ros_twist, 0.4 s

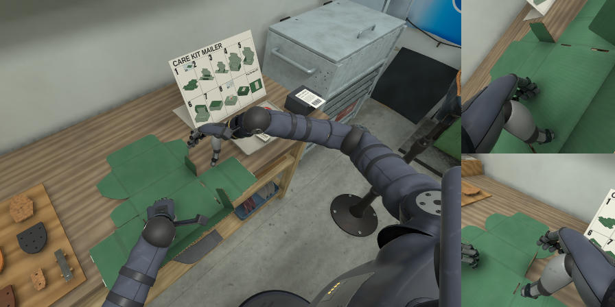R 605 -113 973, 7 39 -92, 99 10 12, 81, tips 15 -1 125, 21 95 126, 4 95 126, -13 96 122, -28 95 107. L 545 68 838, 4 -1 -100, -88 48 -4, 74, tips 16 -3 124, 21 -91 125, 4 -92 126, -12 -92 122, -27 -91 109. Base. Camera 204 178 1578, 44 -46 -78, -69 -72 4

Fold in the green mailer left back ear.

right_twist: {linear: {x: -0.043, y: 0.061, z: -0.008}, angular: {x: -0.40, y: -0.04, z: 0.25}}
right_gripper: {position: 0.072}
right_thumb: {thumb_x: 0.000, thumb_y: 0.016, thumb_z: 0.000}
right_index: {index_x: 0.000, index_y: -0.006, index_z: 0.000}
right_middle: {middle_x: 0.000, middle_y: -0.012, middle_z: -0.002}
right_ring: {ring_x: 0.000, ring_y: -0.006, ring_z: 0.000}
right_little: {little_x: 0.000, little_y: -0.005, little_z: 0.001}
left_twist: {linear: {x: 0.017, y: 0.029, z: 0.100}, angular: {x: -0.12, y: 0.06, z: 0.02}}
left_gripper: {position: 0.078}
left_thumb: {thumb_x: -0.011, thumb_y: 0.028, thumb_z: 0.000}
left_index: {index_x: 0.000, index_y: -0.010, index_z: 0.000}
left_middle: {middle_x: -0.001, middle_y: -0.012, middle_z: -0.001}
left_ring: {ring_x: 0.000, ring_y: -0.009, ring_z: 0.000}
left_little: {little_x: -0.001, little_y: -0.008, little_z: -0.003}
cmd_vel: {linear: {x: 0.000, y: 0.000}, angular: {z: 0.000}}
